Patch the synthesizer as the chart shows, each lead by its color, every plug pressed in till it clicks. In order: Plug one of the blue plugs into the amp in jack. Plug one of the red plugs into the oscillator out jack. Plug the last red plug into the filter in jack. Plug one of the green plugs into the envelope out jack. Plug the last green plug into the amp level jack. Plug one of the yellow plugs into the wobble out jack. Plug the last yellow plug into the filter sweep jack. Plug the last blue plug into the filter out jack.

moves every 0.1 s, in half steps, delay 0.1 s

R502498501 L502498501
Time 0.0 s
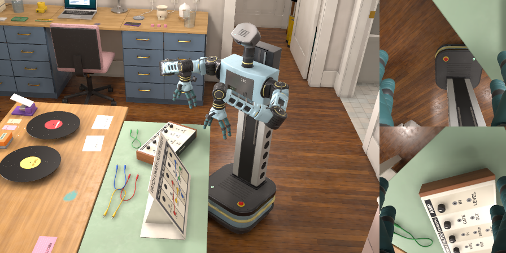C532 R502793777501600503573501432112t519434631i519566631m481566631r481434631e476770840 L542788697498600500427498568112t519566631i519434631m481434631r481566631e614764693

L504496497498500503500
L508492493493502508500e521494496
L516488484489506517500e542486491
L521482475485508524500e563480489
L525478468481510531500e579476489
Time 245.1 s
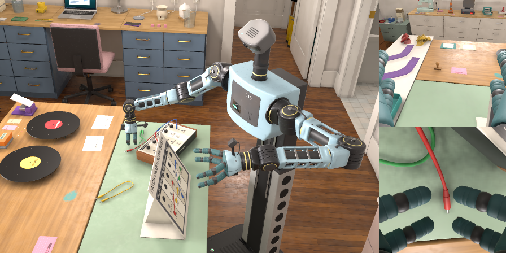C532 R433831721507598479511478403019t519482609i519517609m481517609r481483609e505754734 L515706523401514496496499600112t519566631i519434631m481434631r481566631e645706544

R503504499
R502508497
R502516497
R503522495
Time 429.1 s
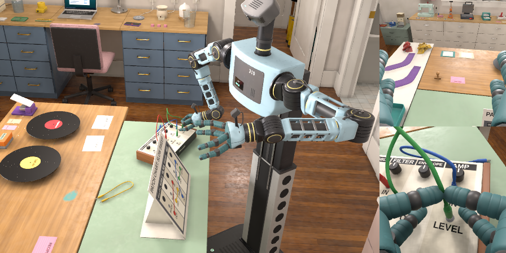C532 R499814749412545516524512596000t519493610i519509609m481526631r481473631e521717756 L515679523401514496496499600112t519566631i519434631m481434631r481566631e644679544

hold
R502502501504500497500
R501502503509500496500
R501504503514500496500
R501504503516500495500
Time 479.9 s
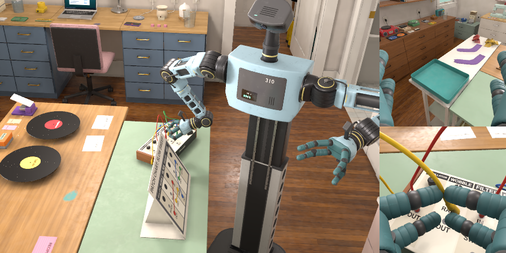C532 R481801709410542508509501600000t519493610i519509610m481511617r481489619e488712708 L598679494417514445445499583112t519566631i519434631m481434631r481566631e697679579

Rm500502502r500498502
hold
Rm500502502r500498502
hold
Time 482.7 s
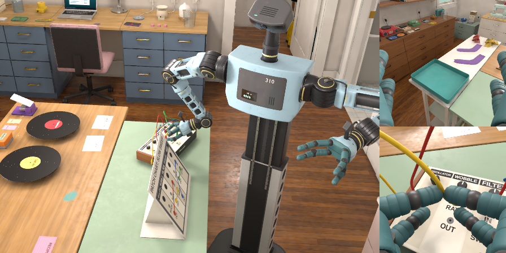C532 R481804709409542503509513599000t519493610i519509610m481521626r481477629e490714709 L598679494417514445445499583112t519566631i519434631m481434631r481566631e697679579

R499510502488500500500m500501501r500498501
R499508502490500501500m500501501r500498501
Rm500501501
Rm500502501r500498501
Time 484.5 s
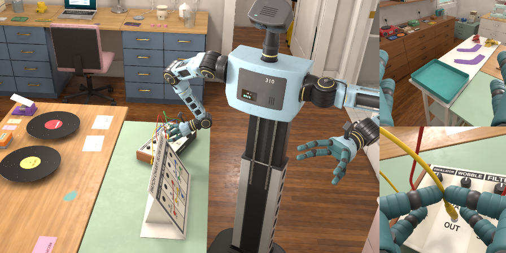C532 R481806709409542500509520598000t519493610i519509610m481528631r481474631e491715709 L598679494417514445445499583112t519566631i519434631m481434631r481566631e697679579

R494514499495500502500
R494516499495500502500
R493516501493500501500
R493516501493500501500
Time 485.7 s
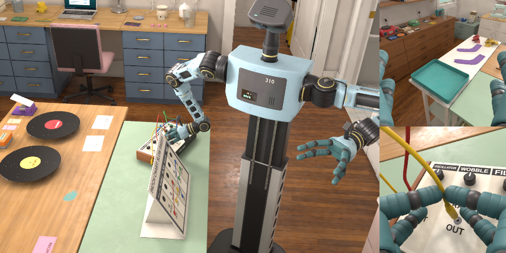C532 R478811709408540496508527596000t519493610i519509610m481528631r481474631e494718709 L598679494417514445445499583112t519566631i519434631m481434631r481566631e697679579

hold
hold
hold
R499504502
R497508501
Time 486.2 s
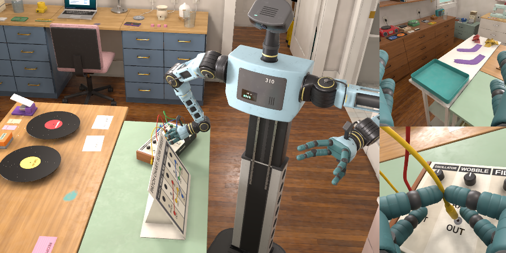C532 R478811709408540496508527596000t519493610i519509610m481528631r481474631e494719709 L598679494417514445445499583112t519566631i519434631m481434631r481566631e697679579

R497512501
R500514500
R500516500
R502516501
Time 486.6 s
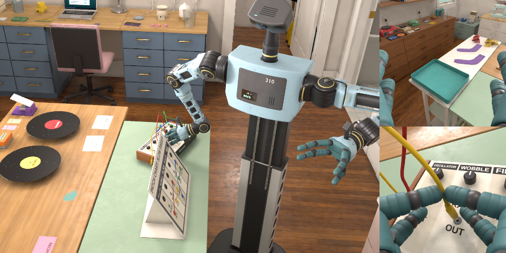C532 R478813708408540496508527596000t519493610i519509610m481528631r481474631e495720709 L598679494417514445445499583112t519566631i519434631m481434631r481566631e697679579

hold
hold
hold
hold
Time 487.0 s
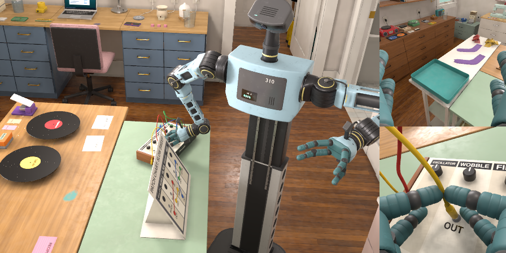C532 R478814709408540496508527596000t519493610i519509610m481528631r481474631e496721709 L598679494417514445445499583112t519566631i519434631m481434631r481566631e697679579

R500502500503500499500
R499504502505500498500
R501506503511500497500
R501506503515500497500
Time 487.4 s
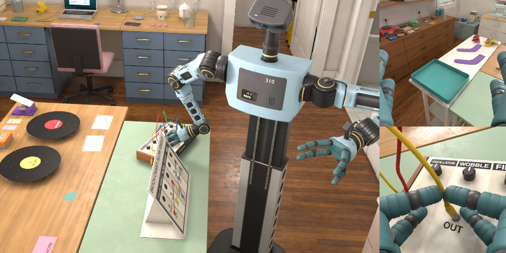C532 R478815709409541497508525596000t519493610i519509610m481528631r481474631e495721709 L598679494417514445445499583112t519566631i519434631m481434631r481566631e697679579

R500504504519500495500
R500504504522500494500
R500502504522500494500
R500502504521500496500
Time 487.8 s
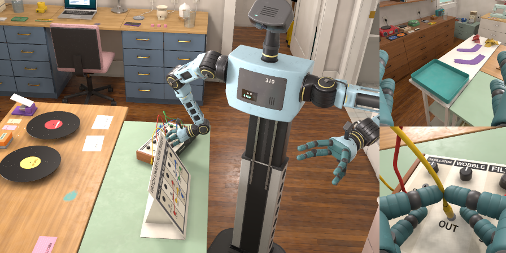C532 R478815709410543502509515599000t519493610i519509610m481528631r481474631e495720709 L598679494417514445445499583112t519566631i519434631m481434631r481566631e697679579

R500502504518500496500
R500502504514500499500
R499502502
hold
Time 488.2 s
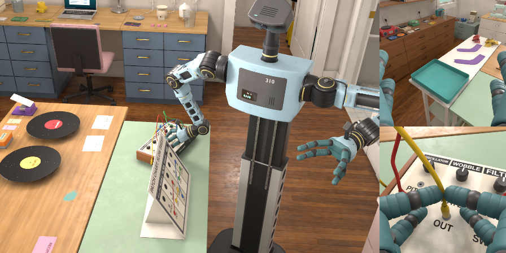C532 R478815710410544506509506599000t519493610i519509610m481528631r481474631e494720708 L598679494417514445445499583112t519566631i519434631m481434631r481566631e697679579

hold
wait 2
R500502504
R499502506
hold
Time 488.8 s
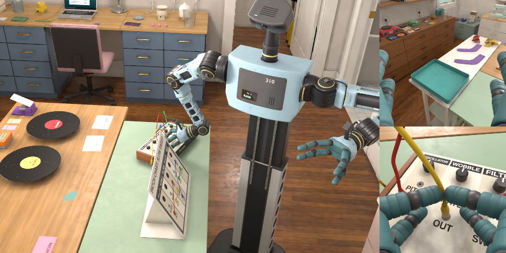C532 R478815710410544506509505599000t519493610i519509610m481528631r481474631e494720708 L598679494417514445445499583112t519566631i519434631m481434631r481566631e697679579

hold
hold
hold
Rm500495502r500505502
Rm500489498r500511498
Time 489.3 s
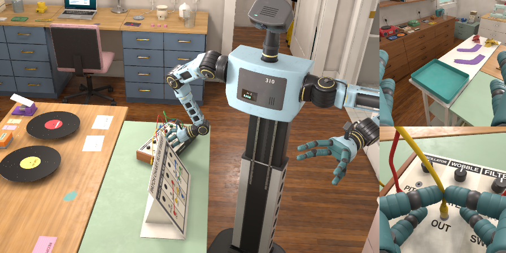C532 R478815710410544506509505599000t519493610i519509610m481527631r481474631e494720708 L598679494417514445445499583112t519566631i519434631m481434631r481566631e697679579

Rm500488497r500512497
Rm500488497r500512497
Rm500490498r500510498
Rm500491498r500509498
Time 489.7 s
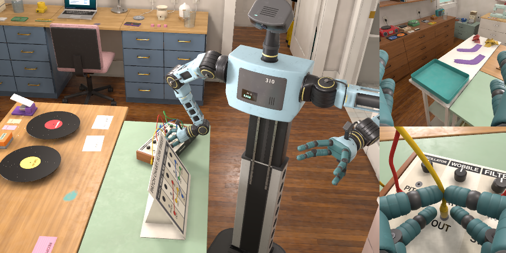C532 R478815710410544506509505599000t519493610i519509610m481513629r481488628e494720708 L598679494417514445445499583112t519566631i519434631m481434631r481566631e697679579

Rm500491498r500509497
Rm500490497r500510496
hold
hold
R499504502m500491496
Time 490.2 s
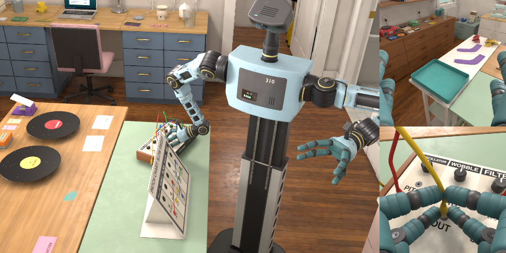C532 R478815711410544506509505599000t519493610i519509610m481512629r481491628e494720708 L598679494417514445445499583112t519566631i519434631m481434631r481566631e697679579

R499508502
R499510502
R499514502
R499514502
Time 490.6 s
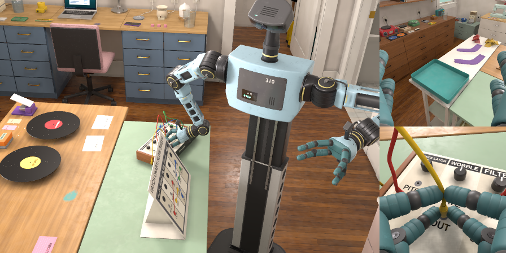C532 R478816711410544506509505599000t519493610i519509610m481511629r481491628e495721708 L598679494417514445445499583112t519566631i519434631m481434631r481566631e697679579

R499516502
hold
hold
hold
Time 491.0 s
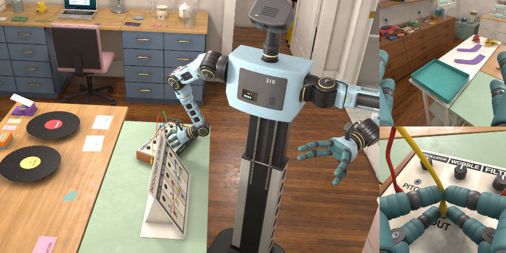C532 R478817711410543506509505599000t519493610i519509609m481511629r481491628e496722708 L599679493417514445445499583112t519566631i519434631m481434631r481566631e697679579

hold
hold
hold
R499506502
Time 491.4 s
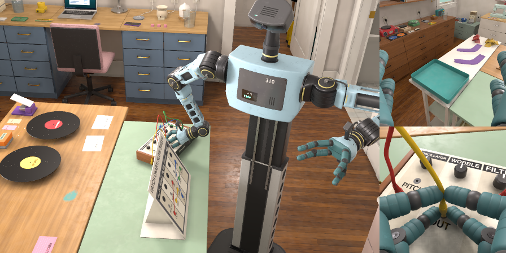C532 R478818711410544506509505599000t519493610i519509609m481511629r481491628e496722708 L598679494417514445445499583112t519566631i519434631m481434631r481566631e697679579

R499508502
hold
R499508502
hold
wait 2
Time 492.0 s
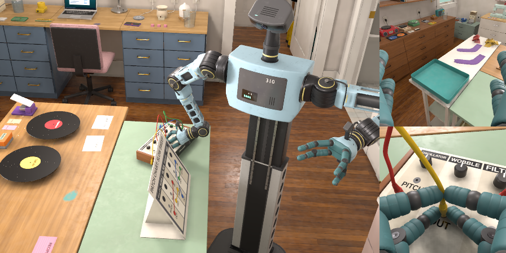C532 R478818711410544506509505599000t519493610i519509609m481511629r481491628e496722708 L598679494417514445445499583112t519566631i519434631m481434631r481566631e697679579

R499502502
R499500502
R499496502
R497494501
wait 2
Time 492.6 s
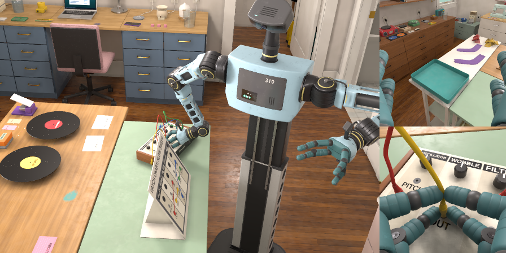C532 R478818711410544506509505599000t519493610i519509609m481511629r481490628e496722708 L598679494417514445445499583112t519566631i519434631m481434631r481566631e697679579

R499496502500500500500
hold
hold
hold
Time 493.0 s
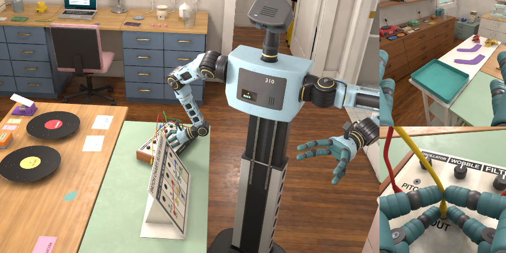C532 R478817711410544506509505599000t519493610i519509610m481511629r481490628e495721708 L598679494417514445445499583112t519566631i519434631m481434631r481566631e697679579

Rt500482498i500518499m500509482r500490483
Rt500479498i500521499m500516472r500481474
Rt500480498i500519499m500519474r500478476
Rt500495500i500506499m500509491r500490490
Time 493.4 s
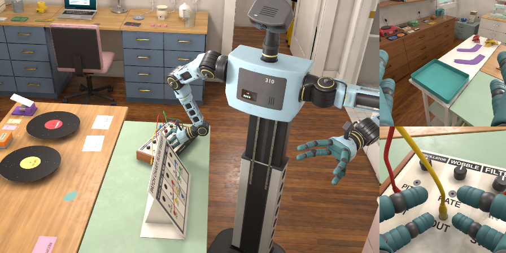C532 R478817711410544506509505599033t519476608i519525609m481523606r481476608e495721708 L598679494417514445445499583112t519566631i519434631m481434631r481566631e697679579

Rt500499501i500499500m500502502r500499501
Rt500500501m500503505r500497505
hold
hold
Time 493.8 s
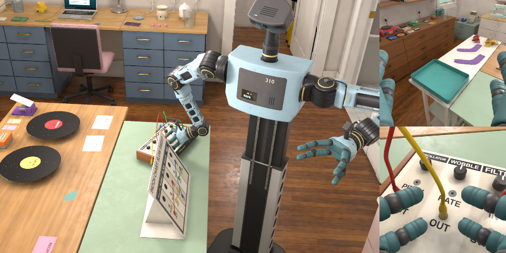C532 R478817711410544506509505599032t519476609i519524609m481524609r481476609e495721708 L598679494417514445445499583112t519566631i519434631m481434631r481566631e697679579

Rt500505506i500496503
hold
Rt500505505
Rt500506505i500496503
Rt500506504i500496502
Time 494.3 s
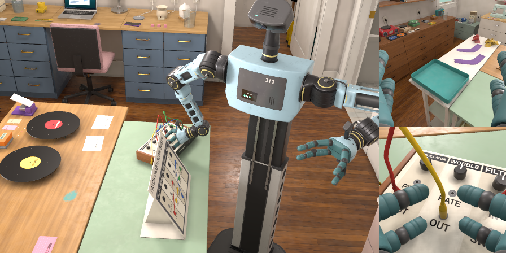C532 R478817711410544506509505599022t519482616i519520612m481524609r481476609e495721708 L598679494417514445445499583112t519566631i519434631m481434631r481566631e697679579

Rt500506504i500496502
Rt500506504i500496502
Rt500506504i500496502
Rt500507503i500496502
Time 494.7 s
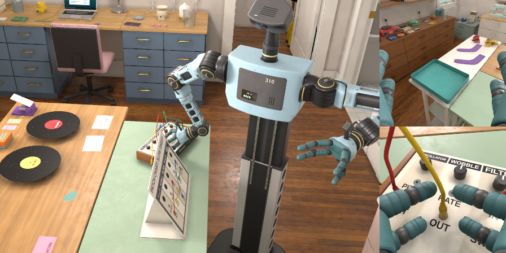C532 R478817711410544506509505599009t519490622i519515615m481524609r481476609e495721708 L598679494417514445445499583112t519566631i519434631m481434631r481566631e697679579

Rt500507503i500496502
Rt500507502i500496502
Rt500504503i500496502
Rt500500504i500496502
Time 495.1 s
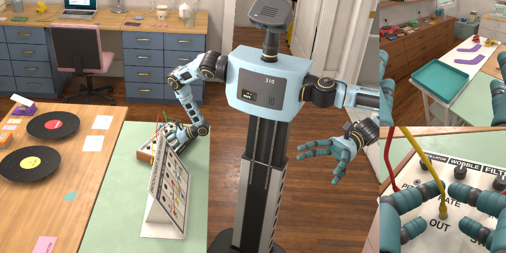C532 R478817711410544506509505599000t519497625i519511617m481524609r481476609e495721708 L598679494417514445445499583112t519566631i519434631m481434631r481566631e697679579

Rt500497504i500495501
Ri500495501
R502498501503500499500i500495501
R502496501505498498500i500495501
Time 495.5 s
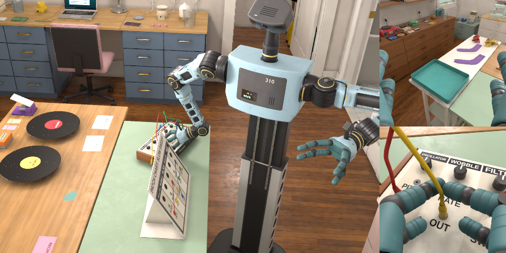C532 R478817711410544506509505599000t519495629i519506619m481524609r481476609e495721708 L598679494417514445445499583112t519566631i519434631m481434631r481566631e697679579

R504486500506496497500i500495501
R505476498506496497500i500495501
R506468497505498496500i500495501
R507464495503498495500i500495501
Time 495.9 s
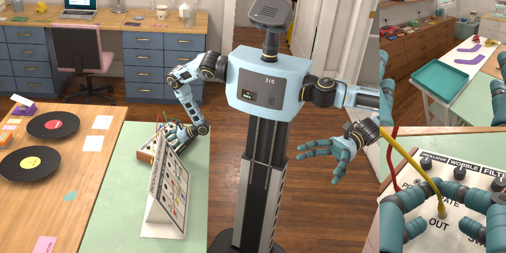C532 R479815711411545506508502600000t519493630i519503621m481524609r481476609e493719709 L598679494417514445445499583112t519566631i519434631m481434631r481566631e697679579

R510462494501498494500
R512462495499498493500i500497501
R512462495498498495500i500498502e473470494
R512462495499498493500i500499502
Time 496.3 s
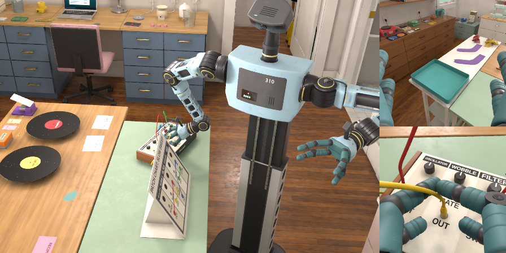C532 R480810710413549506507501600000t519491631i519501623m481524609r481476609e489714709 L598679494417514445445499583112t519566631i519434631m481434631r481566631e697679579

R513462493499496493500i500500502
R515462494499496490500i500501503
R516462495499496490500i500502503
R516462495499496490500
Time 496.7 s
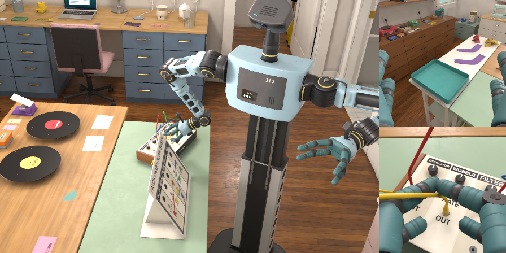C532 R482804709415552504505501600000t519490631i519501625m481524609r481476609e485709708 L598679494417514445445499583112t519566631i519434631m481434631r481566631e697679579

R517464494499496490500i500503503
R517464494499496490500
R519464495499496490500i500503503
R521464496500494488500i500504503
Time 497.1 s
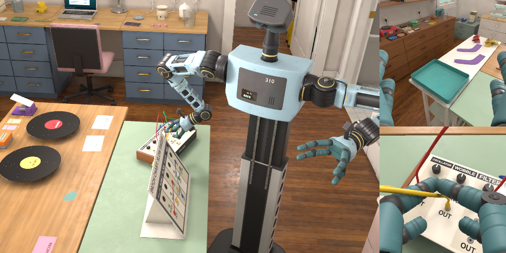C532 R486798708418558502503502600000t519490631i519501626m481524609r481476609e482704707 L598679494417514445445499583112t519566631i519434631m481434631r481566631e697679579

R521464496500494488500
R521464496500494488500
R522464498499496490500
R521466500500496491500
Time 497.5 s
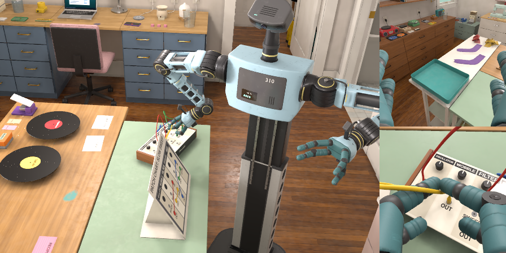C532 R488793707422562500501501600000t519492631i519505629m481524609r481476609e479699706 L598679494417514445445499583112t519566631i519434631m481434631r481566631e697679579

R520466502500494491500
R521468503500494491500
R521466503500494491500
R523468504500496491500
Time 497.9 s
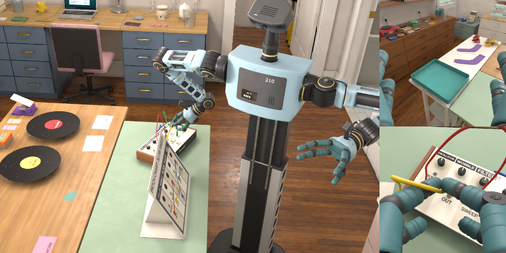C532 R492788707425566498498501600000t519492631i519505629m481524609r481476609e477696705 L598679494417514445445499583112t519566631i519434631m481434631r481566631e697679579

R520470502499496493500
R517476503498496495500
R511484501
hold
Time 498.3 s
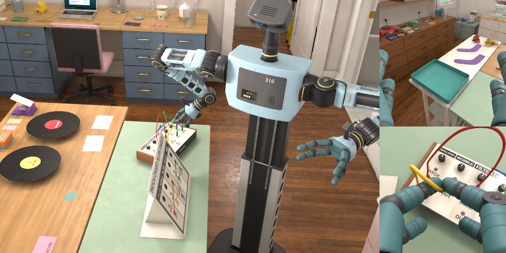C532 R495784707428569496496501600000t519492631i519506629m481524609r481476609e476693704 L598679494417514445445499583112t519566631i519434631m481434631r481566631e697679579

hold
hold
hold
hold
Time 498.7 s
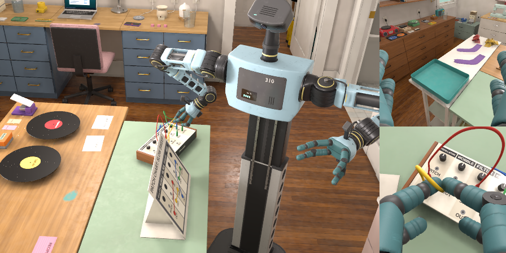C532 R495783707428569496496502600000t519492631i519506629m481524609r481476609e476693704 L598679494417514445445499583112t519566631i519434631m481434631r481566631e697679579

R503498499
hold
hold
hold
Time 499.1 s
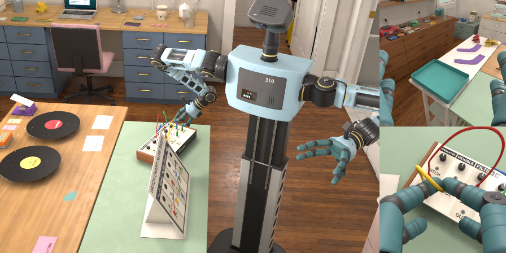C532 R495783707428569496496502600000t519492631i519506629m481524609r481476609e476693704 L598679494417514445445499583112t519566631i519434631m481434631r481566631e697679579

hold
hold
R508496502500498500500
R513494505501494498500
R521492507501488498500
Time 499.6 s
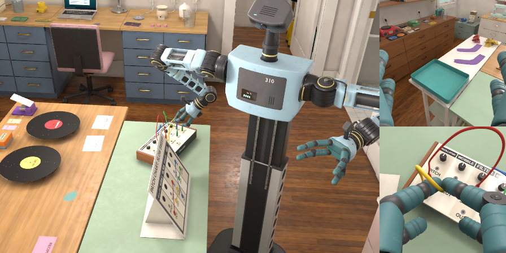C532 R495783707428570495495502600000t519492631i519506629m481524609r481476609e476693704 L598679494417514445445499583112t519566631i519434631m481434631r481566631e697679579

R527492508501482498500
R531490510501480498500
R533490511501478498500
R534490512501478498500
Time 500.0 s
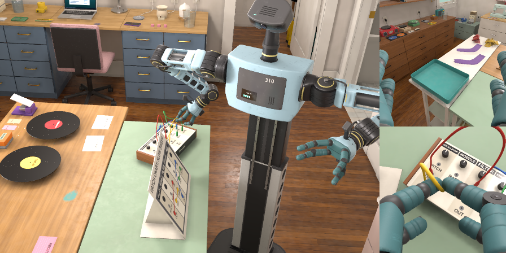C532 R499782708430570490487501599000t519492631i519507630m481524609r481476609e478694705 L598679494417514445445499583112t519566631i519434631m481434631r481566631e697679579

R534492512500478500500
R534494512500478500500
R534496512500478500500
R533498511500478500500
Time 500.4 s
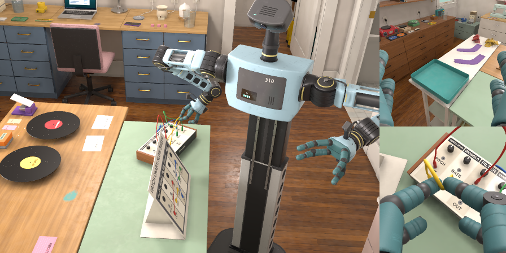C532 R504781710432571482475501597000t519492631i519508630m481524609r481476609e480696708 L598679494417514445445499583112t519566631i519434631m481434631r481566631e697679579

R533500511500478500500
R532502513499478502500
R532504513499478502500
R530508512499478502500
